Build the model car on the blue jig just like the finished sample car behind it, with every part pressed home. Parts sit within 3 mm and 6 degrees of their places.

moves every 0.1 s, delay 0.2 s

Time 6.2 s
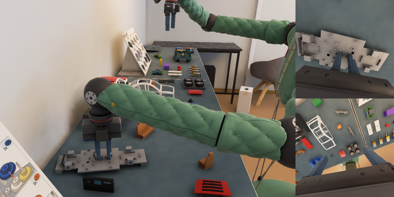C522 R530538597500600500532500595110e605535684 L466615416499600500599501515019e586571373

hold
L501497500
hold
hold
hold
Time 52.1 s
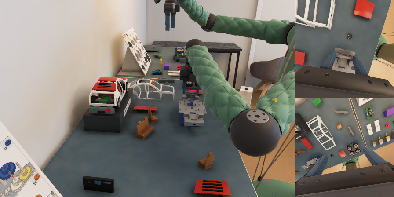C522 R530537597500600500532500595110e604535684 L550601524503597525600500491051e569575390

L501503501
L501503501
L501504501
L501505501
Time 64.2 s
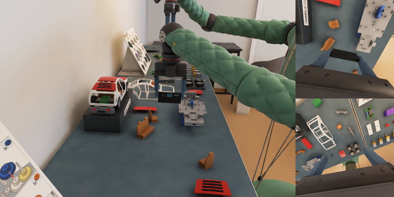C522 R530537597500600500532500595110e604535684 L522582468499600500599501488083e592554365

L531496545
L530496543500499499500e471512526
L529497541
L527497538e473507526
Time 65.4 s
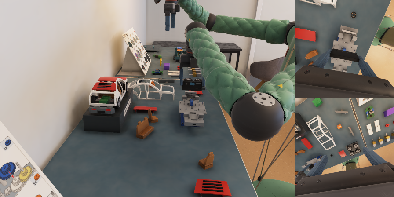C522 R530538597500600500532500595110e604535684 L548586507501600500599499489083e568563388

L502517501
L501515501e501505499
L501510500
L501504500
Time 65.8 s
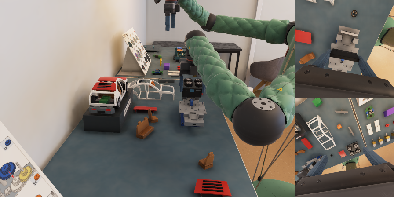C522 R530537597500600500532500595110e604535684 L548594508501600500599499489083e569566387

hold
hold
L502500501500499501500
L502502500
L501503500
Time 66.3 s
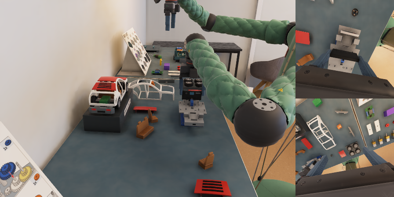C522 R530537597500600500532500595110e604535684 L548596508500600500599500489083e570566386

L501503500
L501503501
L502503501
L502503500
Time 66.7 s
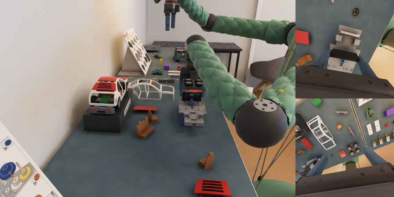C522 R530537597500600500532500595110e604535684 L548598508500600500599500490083e570566386

L501503500
L501502501
L501502501
L501504501
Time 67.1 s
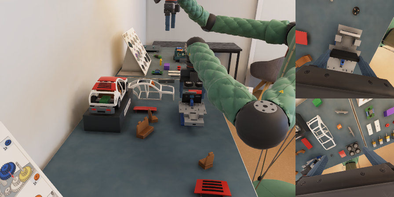C522 R530537597500600500532500595110e604535684 L548600507500600500599500490083e571567386

L501505501
hold
hold
L501504500
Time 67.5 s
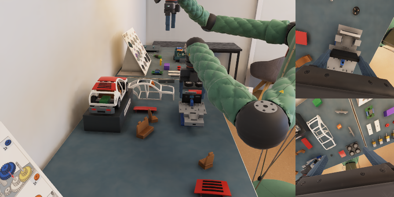C522 R530537597500600500532500595110e604535684 L548600507500600500599500490083e571567386

L501502500
L501501501
L501499501
hold
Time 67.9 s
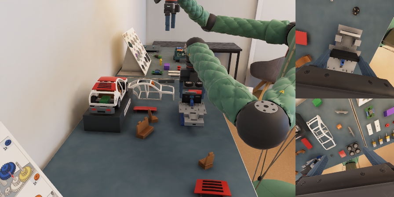C522 R530538597500600500532500595110e604535684 L548600507500600500599500490083e571567386

hold
hold
L501499501500500500514
L501499501500500500510
hold
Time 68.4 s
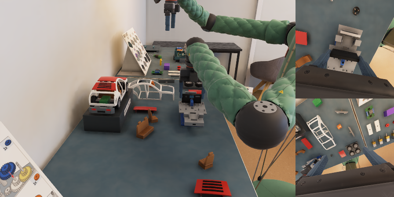C522 R530537597500600500532500595110e604535684 L548600508500600500599500490083e571567386

hold
L502498500
hold
hold
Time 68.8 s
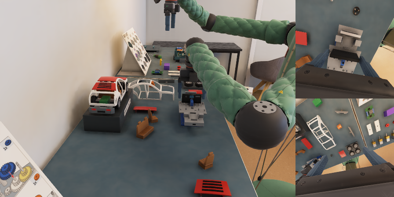C522 R530538597500600500532500595110e604535684 L548601508500600500599500490093e571567386

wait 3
L501499501
hold
L501499501
hold
hold
L501494500
L502488500
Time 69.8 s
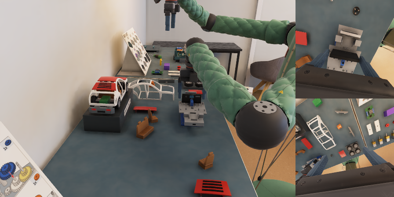C522 R530537597500600500532500595110e604535684 L548601508500600500599500490093e571567386

L502481501
L502475501
L501473498500499500500
L501474494500498500497
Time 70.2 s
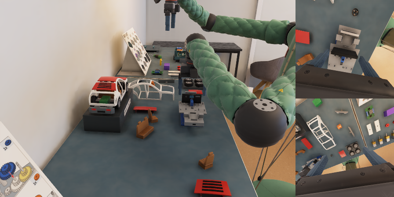C522 R530537597500600500532500595110e604535684 L548595508500600500599500490093e570566386

L501480486500497500507
L501487479500497500490
L501495471500495500496
L501500464500493500490
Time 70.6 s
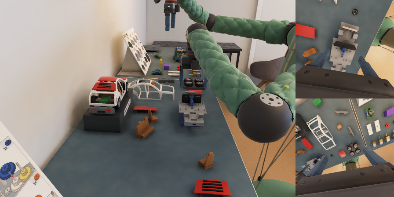C522 R530538597500600500532500595110e604535684 L548586503500600500600500493090e571562384

L500502457500492500500
L500503453500492500488
L500503449500491500500
L500503449499491500495
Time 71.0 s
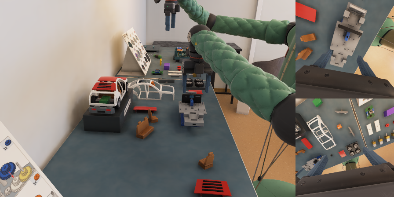C522 R530537597500600500532500595110e604535684 L548586486500600500600500503074e585557371

L499503449499491501500
L499503449500491501494
L500503450500491500500
L500503449500491500494
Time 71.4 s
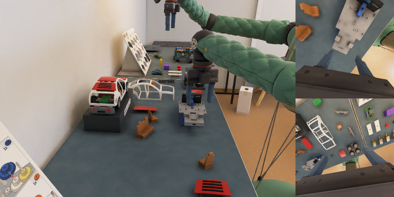C522 R530537597500600500532500595110e604535684 L547589464500600500599500517063e608546356

L500503449500491500500e542479487
L500503449499491500495
L500503450499491500500
L500503450500491500495
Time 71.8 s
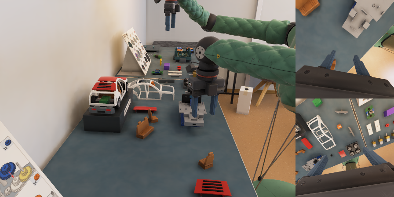C522 R530538597500600500532500595110e604536684 L547591442500600501595500530052e630533348

L501503453500491500500e528486496
L501503460500492501500
L501506469499494501500
L501510476499496500497
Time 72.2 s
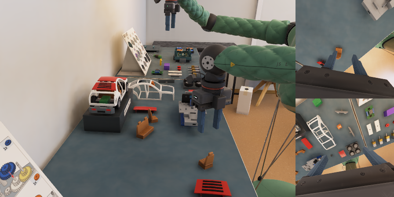C522 R530537597500600500532500595110e604536684 L547593421500600501591500542047e647525346

L500513484
L501516491500498500500
L501519495
L501520498
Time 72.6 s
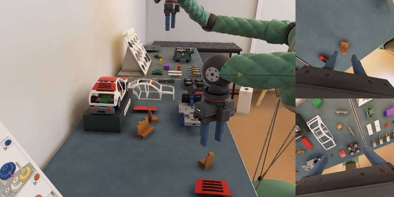C522 R530538597500600500532500595110e604536684 L546598411500600500588500547044e653521345

L501521500
L501521500
L502517500e490508500
L502511501
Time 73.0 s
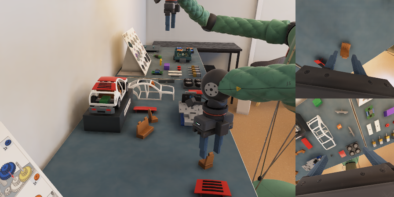C522 R530537597500600500532500595110e604535684 L547608410500600500588500548044e652521345

L501505501
hold
hold
hold
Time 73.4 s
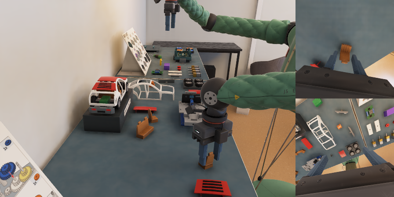C522 R530537597500600500532500595110e604535684 L546613410500600500588500548044e650522345

L502498500500500500460
L502498500500500500460
L501498501500500501460
L501498501500500501490
L501499501500500500490
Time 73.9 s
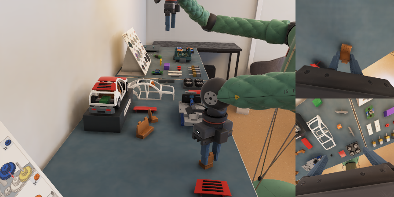C522 R530537597500600500532500595110e604535684 L547613410500600500588500548029e650522345

L501499500500500500490
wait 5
L501494501
L501488501
L501480501
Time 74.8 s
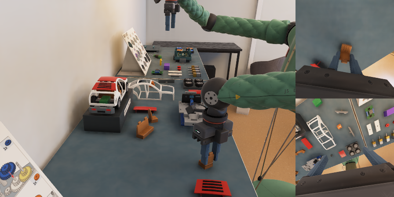C522 R530537597500600500532500595110e604535684 L547613410499600500588500548029e651522345

L501474500
L501466500
L501461500
L501460503500501500500e498505500
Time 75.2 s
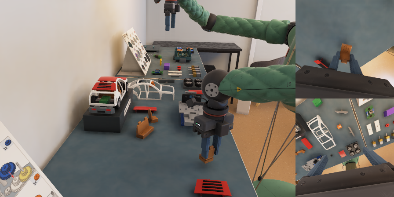C522 R530537597500600500532500595110e604535684 L546606410499600500588500548029e652521345

L501462507
L500468514500503499500
L500476521500504500500
L499485530500506500500
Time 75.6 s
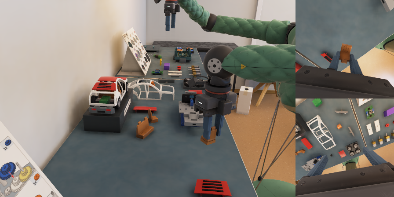C522 R530538597500600500532500595110e604536684 L546589411499600500588500547029e655521345

L499491538500508500500
L499496545500509500500
L499498549500509500500
L499498553500510500500
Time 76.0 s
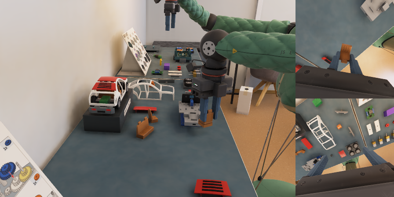C522 R530537597500600500532500595110e604536684 L546583424500600500592500539029e646525346

L498498552500511500500
L498498552500511500500
L498498551500510500500
L498498552500511500500e442529524
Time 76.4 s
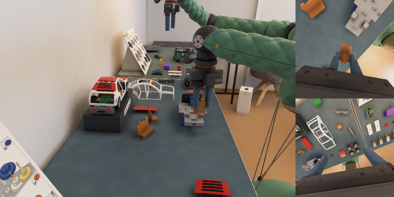C522 R530538597500600500532500595110e604536684 L544582445500600500597500525029e626535349

L498497551501511501500
L498497552501511501500
L499499551500510500500
L498498547500509500500
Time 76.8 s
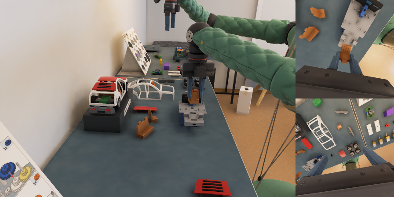C522 R530537597500600500532500595110e604535684 L543582467500600500600500509029e604547358

L498499541500508500500e459518532
L499501534500507500500
L500503526500505501500
L501507517501503501500
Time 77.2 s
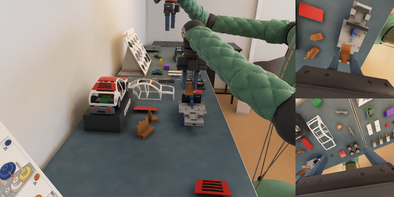C522 R530538597500600500532500595110e604535684 L541582487500600500600500495029e584557372

L501510510501502500500
L501513506
L501515504500501500500
L501517502
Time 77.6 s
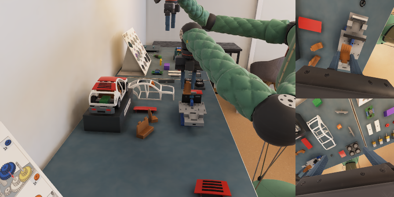C522 R530537597500600500532500595110e604535684 L541586495499600501599501490029e577560378

L501517501
L502514501
L502510500
L502504500
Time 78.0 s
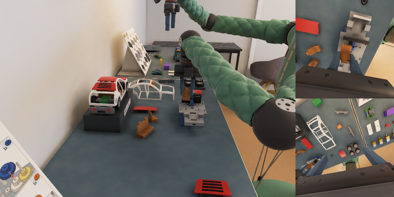C522 R530538597500600500532500595110e604535684 L541593496500600501599500489029e578563378

hold
hold
hold
L501499501500500501500
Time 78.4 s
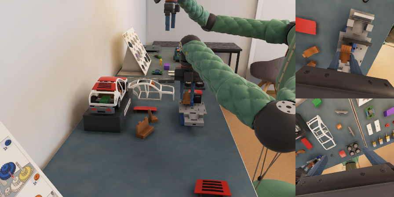C522 R530537597500600500532500595110e604535684 L541596496499600501599501489029e579564378

L502500501
L502501500500500501500
L502501500
L502502500
L501503501
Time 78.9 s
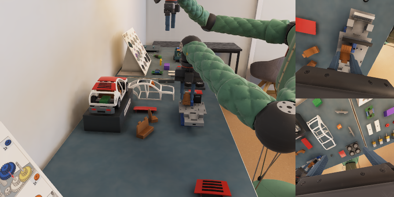C522 R530537597500600500532500595110e604535684 L541597496498600501599502489029e579564377

L501503501
L501502500
L502502500500500501500
L502503500
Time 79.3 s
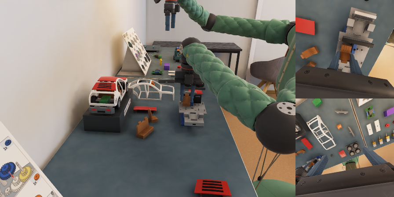C522 R530537597500600500532500595110e604535684 L541599496498600501599502489029e579564377

L501503501
L501505501
hold
hold
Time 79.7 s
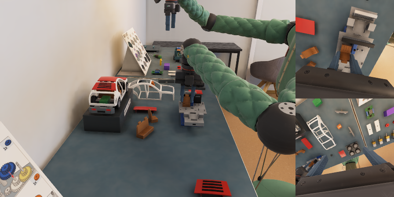C522 R530537597500600500532500595110e604535684 L541600496497600501599503489029e580565377

L501504501
L501502501
L501500501
L501499501
hold
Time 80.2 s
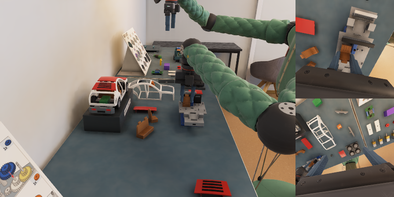C522 R530538597500600500532500595110e604535684 L541600496497600501599503489029e580565377

hold
L502499501500500500515
L502499501500500500508
hold
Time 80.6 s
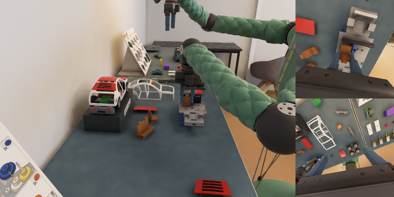C522 R530537597500600500532500595110e604535684 L541600496497600501599503489029e579565377

L501498500
hold
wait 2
L501494501
L501488501
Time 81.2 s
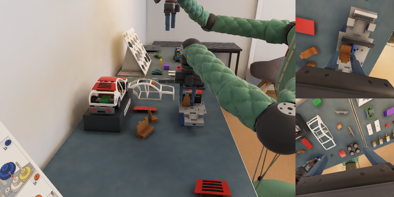C522 R530537597500600500532500595110e604535684 L541600496498600501599502489037e579565377

L501481501
L501475501
L500471501
L499470500500502500500
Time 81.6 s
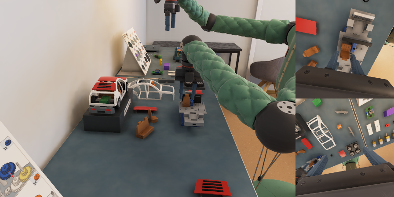C522 R530537597500600500532500595110e604535684 L541595496498600501599503489037e579564378

L496475499500504500500e492493506
L492483498499507500500
L488493497499510500500
L485500497500513500505
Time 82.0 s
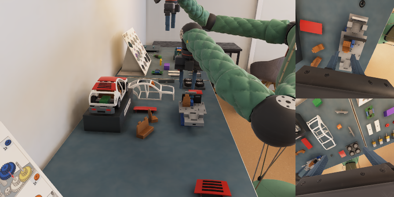C522 R530537597500600500532500595110e604535684 L540584496497600501599503486037e576560379

L482505496500516500500
L480506496500517500503
L478506496500518500500
L478506495499518500500
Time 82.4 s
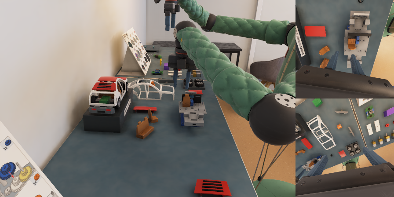C522 R530537597500600500532500595110e604535684 L533584494498600501595502468041e576560379

L479506494499518500500
L480506495500518500500
L479506495500518500500
L479505495500517500500
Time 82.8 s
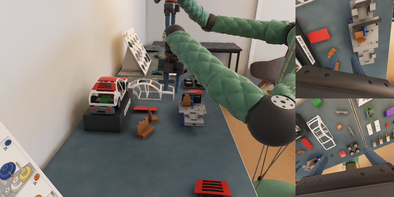C522 R530538597500600500532500595110e604535684 L523587492499600500582501443040e575562380

L479505495500517500505
L479506496500518501503
L480506496499517501500
L482506496499515500500
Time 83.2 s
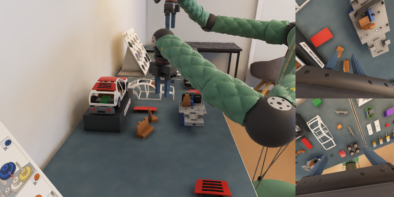C522 R530537597500600500532500595110e604535684 L514590489500600501565501424045e574563381

L486508497500512500500
L490511498500509500500
L495514499500505501500e497504504
L497516499500503501500
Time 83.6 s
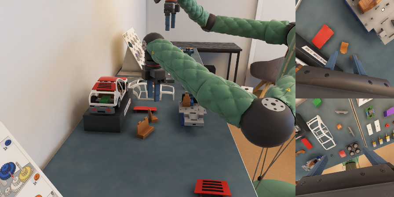C522 R530538597500600500532500595110e604535684 L505594487501600500545500411043e572564383

L499518499
L501521501
L502523501
L501521501
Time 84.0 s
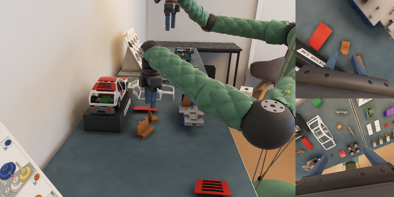C522 R530537597500600500532500595110e604535684 L503602487500600500540500408043e573566383

L501517500
L501510500
L501504500
hold
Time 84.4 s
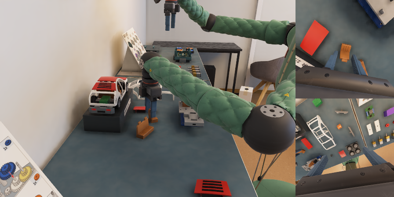C522 R530538597500600500532500595110e604535684 L503611487500600500540500408043e574569383

hold
L501498501500500500460
L501498501500500500460
L502498501500500500460
L502498500500500500460
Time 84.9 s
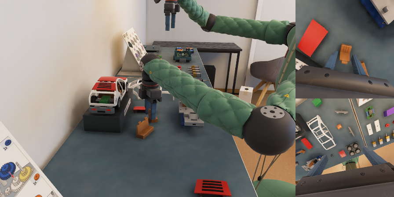C522 R530537597500600500532500595110e604535684 L503613487500600500540500408043e574569383

L501498500500500500490
L501499500500500500490
L501499501500500500490
hold
hold
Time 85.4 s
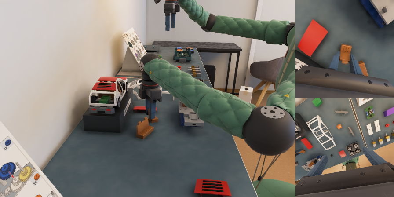C522 R530537597500600500532500595110e604535684 L503613487501600500540500408029e574569383

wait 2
L501494501
L501489501
L502481501
L502474500
L502466500
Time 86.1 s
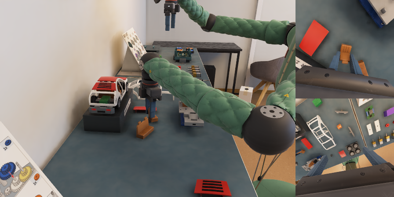C522 R530538597500600500532500595110e604535684 L503611487501600501540500408029e574569383

L502461500
L502459501e491489507
L502457501500499500500
L507463502500497500500
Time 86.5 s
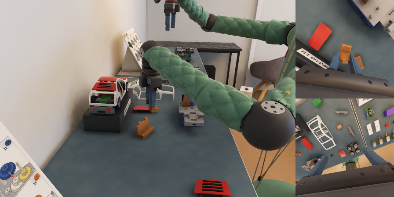C522 R530537597500600500532500595110e604535684 L503598487500600501540500408029e573565383

L512471502499494500500
L516481503499491500500
L521489504500488500500
L525494505500486500500
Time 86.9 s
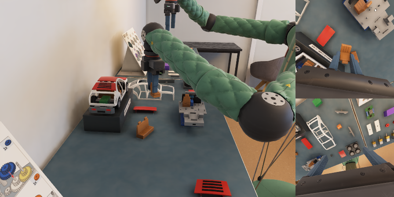C522 R530538597500600500532500595110e604535684 L506583487500600500544500410029e571560384

L528497505500484500500
L530498505500483499500
L530498505500483499500
L529498505500483500500
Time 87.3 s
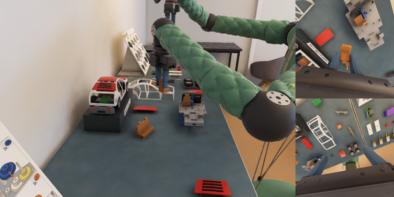C522 R530537597500600500532500595110e604535684 L515581489500600500562500422029e573560382

L530498505500482500500
L530498505501482500500
L530498505501483500500
L530498505500483499500
